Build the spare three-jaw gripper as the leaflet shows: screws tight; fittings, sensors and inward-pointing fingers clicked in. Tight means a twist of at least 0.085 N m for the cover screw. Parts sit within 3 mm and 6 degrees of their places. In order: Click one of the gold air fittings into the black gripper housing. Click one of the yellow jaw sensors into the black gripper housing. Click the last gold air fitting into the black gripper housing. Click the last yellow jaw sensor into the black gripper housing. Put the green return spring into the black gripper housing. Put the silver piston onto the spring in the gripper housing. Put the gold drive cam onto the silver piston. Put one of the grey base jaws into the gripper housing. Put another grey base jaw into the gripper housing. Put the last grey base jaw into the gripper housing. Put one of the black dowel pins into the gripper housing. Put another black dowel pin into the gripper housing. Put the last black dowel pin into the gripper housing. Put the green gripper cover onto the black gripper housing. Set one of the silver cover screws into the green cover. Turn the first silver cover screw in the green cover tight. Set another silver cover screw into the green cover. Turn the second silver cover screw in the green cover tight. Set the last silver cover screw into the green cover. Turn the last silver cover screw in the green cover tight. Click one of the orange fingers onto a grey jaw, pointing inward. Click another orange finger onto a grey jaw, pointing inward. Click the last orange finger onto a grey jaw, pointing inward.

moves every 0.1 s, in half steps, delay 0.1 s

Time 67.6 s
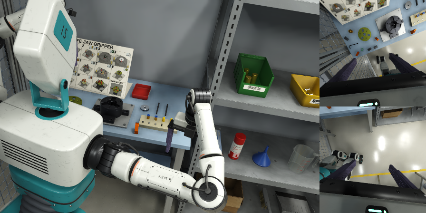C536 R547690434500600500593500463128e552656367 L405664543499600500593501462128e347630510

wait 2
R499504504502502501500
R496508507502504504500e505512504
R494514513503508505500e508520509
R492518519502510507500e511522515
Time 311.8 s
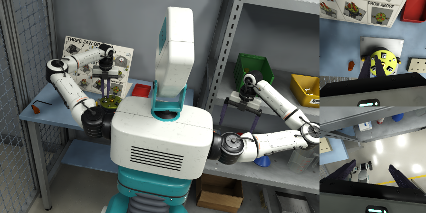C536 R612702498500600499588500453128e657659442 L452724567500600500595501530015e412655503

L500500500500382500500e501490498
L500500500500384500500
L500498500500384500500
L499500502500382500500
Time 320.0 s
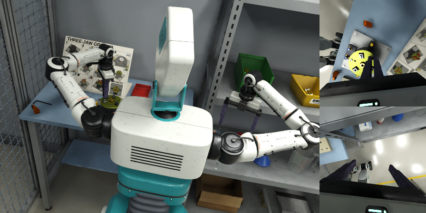C536 R612702498500600499588500453128e657659442 L452724566500600500477500597007e412652503

L500500497500618500500
L500500497500620500500
L500500497499620502500e502502501
L501500498499620502500
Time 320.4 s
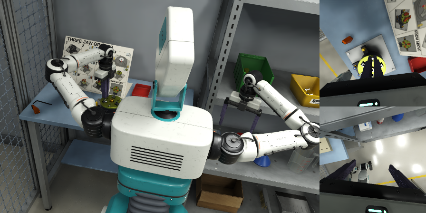C536 R612702498500600499588500453128e657659442 L452724566500600500562500579007e412654503

L501500498499618502500
L500500497500618500500
L500500497500610500514e498498499
L500502497499558502508
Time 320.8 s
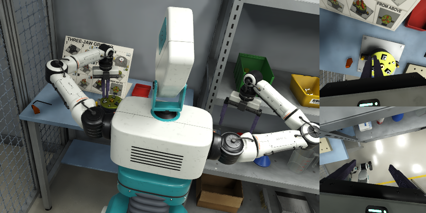C536 R612702498500600499588500453128e657659442 L452724567499600501600501504007e412655503

L500502497497496500500
L501500498498440499500
L502498501500402500500
L500498500500384500500
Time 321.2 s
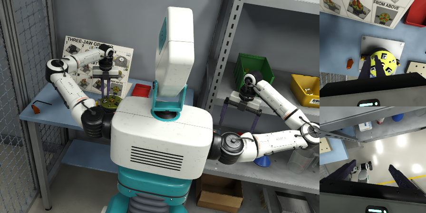C536 R612702498500600499588500453128e657659442 L452724567499600500593501537015e412655503

L500498500500382500500
L498500499500382500500e500490497
L500500500500382500500
L499498502500382500500
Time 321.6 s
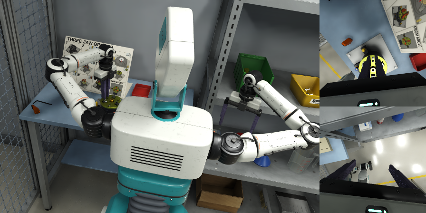C536 R612702498500600499588500453128e657659442 L452724566500600499529501596015e412653503

L500500500500384500500
L500500500500384500500
L500500500500382500500e501490498
L500500500500382500500
